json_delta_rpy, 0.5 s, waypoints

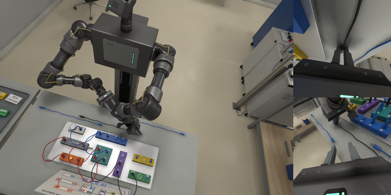R 321 20 891, 43 75 -50, 87 -50 0, 39. L 414 237 836, 0 50 -86, -100 -1 0, 12. Base. Camera 885 224 1986, -56 0 -83, -24 96 16

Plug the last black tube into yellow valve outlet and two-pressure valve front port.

{"right": {"position": {"x": -0.2, "y": -0.1, "z": 0.2}, "rotation": {"roll": -0.1, "pitch": 0.1, "yaw": -0.1}}, "left": {"position": {"x": -0.4, "y": -0.9, "z": 15.3}, "rotation": {"roll": -1.6, "pitch": 0.1, "yaw": 0.0}, "grip": 0.00}}
